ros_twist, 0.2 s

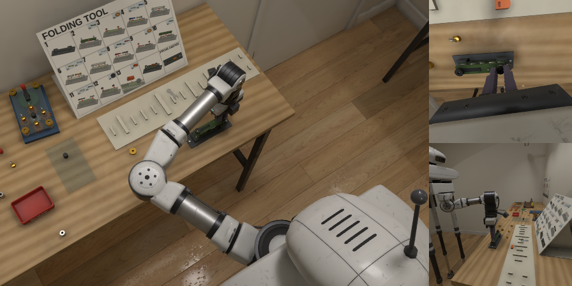R 696 -157 914, 0 0 -100, 20 -98 0, 15. Base. Camera 193 325 2143, 32 -30 -90, -52 -85 10

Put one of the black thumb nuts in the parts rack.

twist: {linear: {x: 0.004, y: 0.001, z: 0.003}, angular: {x: 0.00, y: 0.00, z: 2.10}}
gripper: {position: 0.000}
cmd_vel: {linear: {x: 0.000, y: 0.000}, angular: {z: 0.00}}
